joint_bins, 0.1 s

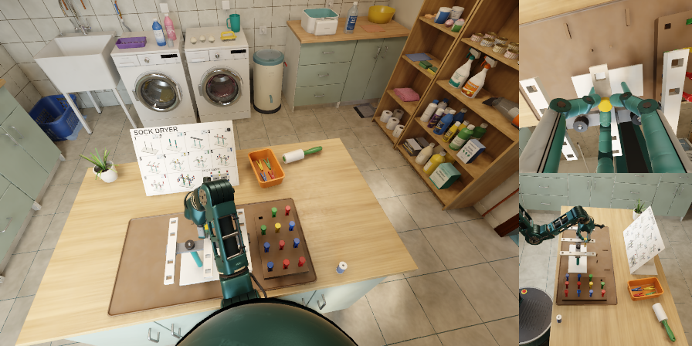R joints -21 17 110 26 -93 148, 455 199 1062, 1 2 -100, -46 -89 -3, 17, tips 0 -17 152, 14 8 152, -15 8 152. Torso joints 843. Base. Head 5 49. Camera 107 6 1735, 66 5 -75, 8 -100 0

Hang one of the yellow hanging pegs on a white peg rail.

128 130 131 128 123 130 30 128 128 128 128 128 128 128 128 128 128 128 128 128 128 128
